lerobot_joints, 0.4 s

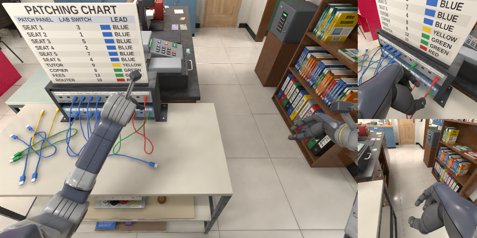R joints 76 35 -40 113 47 -90 32, 458 -372 1058, 28 45 -85, 85 -53 0, 15, tips 15 25 124, 15 68 125, 6 43 74, -10 40 66, -22 39 59. L joints 24 38 -45 101 -4 -86 96, 605 159 1040, 53 -38 -75, -54 -84 4, 15, tips 15 -26 124, 15 -68 126, 7 -44 74, -10 -40 66, -21 -39 59. Torso joints 633. Base. Head 0 47. Camera 113 -1 1494, 68 0 -73, 0 -100 0
{"right_j1.pos": 76.5, "right_j2.pos": 34.7, "right_j3.pos": -40.2, "right_j4.pos": 113.1, "right_j5.pos": 47.0, "right_j6.pos": -90.5, "right_j7.pos": 32.4, "right_grip.pos": 16, "right_thumb_x.pos": 15.4, "right_thumb_y.pos": 25.4, "right_thumb_z.pos": 124.4, "right_index_x.pos": 15.3, "right_index_y.pos": 67.9, "right_index_z.pos": 125.5, "right_middle_x.pos": 6.1, "right_middle_y.pos": 43.0, "right_middle_z.pos": 73.9, "right_ring_x.pos": -9.8, "right_ring_y.pos": 40.2, "right_ring_z.pos": 65.8, "right_little_x.pos": -21.5, "right_little_y.pos": 39.1, "right_little_z.pos": 59.2, "left_j1.pos": 23.6, "left_j2.pos": 37.6, "left_j3.pos": -44.9, "left_j4.pos": 100.7, "left_j5.pos": -4.3, "left_j6.pos": -86.4, "left_j7.pos": 95.6, "left_grip.pos": 16, "left_thumb_x.pos": 14.6, "left_thumb_y.pos": -25.6, "left_thumb_z.pos": 124.3, "left_index_x.pos": 15.3, "left_index_y.pos": -68.2, "left_index_z.pos": 125.5, "left_middle_x.pos": 6.6, "left_middle_y.pos": -43.5, "left_middle_z.pos": 74.2, "left_ring_x.pos": -9.6, "left_ring_y.pos": -40.3, "left_ring_z.pos": 65.9, "left_little_x.pos": -21.0, "left_little_y.pos": -38.9, "left_little_z.pos": 59.5, "t1.pos": 633.0, "forward.pos": 0.0, "left.pos": 0.0, "turn_left.pos": 0.0, "pan.pos": 0.0, "tilt.pos": 47.0}

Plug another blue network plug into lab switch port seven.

{"right_j1.pos": 76.4, "right_j2.pos": 34.7, "right_j3.pos": -40.2, "right_j4.pos": 113.1, "right_j5.pos": 46.9, "right_j6.pos": -90.4, "right_j7.pos": 32.4, "right_grip.pos": 16, "right_thumb_x.pos": 15.5, "right_thumb_y.pos": 25.3, "right_thumb_z.pos": 124.4, "right_index_x.pos": 15.1, "right_index_y.pos": 67.2, "right_index_z.pos": 125.1, "right_middle_x.pos": 6.1, "right_middle_y.pos": 43.1, "right_middle_z.pos": 74.0, "right_ring_x.pos": -9.8, "right_ring_y.pos": 40.1, "right_ring_z.pos": 65.8, "right_little_x.pos": -21.3, "right_little_y.pos": 39.2, "right_little_z.pos": 59.2, "left_j1.pos": 36.6, "left_j2.pos": 31.3, "left_j3.pos": -46.6, "left_j4.pos": 106.4, "left_j5.pos": 11.9, "left_j6.pos": -75.9, "left_j7.pos": 74.2, "left_grip.pos": 16, "left_thumb_x.pos": 14.8, "left_thumb_y.pos": -26.1, "left_thumb_z.pos": 124.3, "left_index_x.pos": 14.7, "left_index_y.pos": -67.8, "left_index_z.pos": 125.5, "left_middle_x.pos": 6.5, "left_middle_y.pos": -43.5, "left_middle_z.pos": 74.2, "left_ring_x.pos": -9.7, "left_ring_y.pos": -40.3, "left_ring_z.pos": 65.6, "left_little_x.pos": -21.1, "left_little_y.pos": -39.4, "left_little_z.pos": 59.1, "t1.pos": 632.8, "forward.pos": 0.0, "left.pos": 0.0, "turn_left.pos": 0.0, "pan.pos": -0.2, "tilt.pos": 46.9}
